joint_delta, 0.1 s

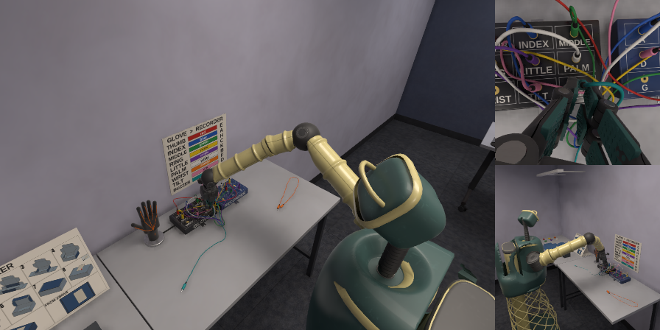R joints 113 15 40 81 -74 -49 74, 926 -90 104, 28 -9 -96, -31 -95 0, 11. Torso joints 655. Base. Camera -9 565 1152, 58 -58 -58, -70 -72 3

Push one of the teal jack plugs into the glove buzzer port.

R495500499500495506499489 B500500500
